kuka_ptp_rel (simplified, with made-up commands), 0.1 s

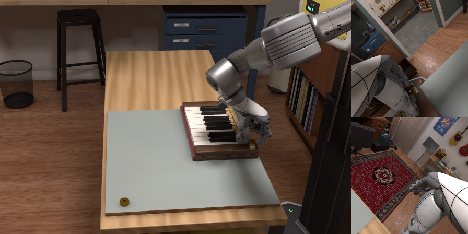R joints 77 74 -28 94 -102 101 -147, 595 -318 593, 0 0 -100, 100 0 0, 104, tips 9 -10 133, 25 112 135, 7 113 135, -11 113 131. L joints 79 30 -106 114 105 -73 -116, 383 100 58, 0 0 -100, 89 -45 0, 8, tips 17 -33 122, 18 -66 124, 7 -47 69, -11 -45 61. Torso joints 885. Camera 1038 1060 810, -33 -79 -51, -93 37 3

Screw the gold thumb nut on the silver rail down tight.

R: PTP_REL {A1 0.02, A2 -0.04, A3 -0.03, A4 0.03, A5 -0.03, A6 0.01, A7 0.05}
L: PTP_REL {A1 0.30, A2 -0.89, A3 -0.62, A4 0.30, A5 -1.22, A6 -1.02, A7 -2.01}
L: GRIP(0.0)
L: SET_thumb({thumb_x 0.0, thumb_y 0.9, thumb_z 0.3})
L: SET_ring({ring_x 0.0, ring_y -2.2, ring_z -1.1})
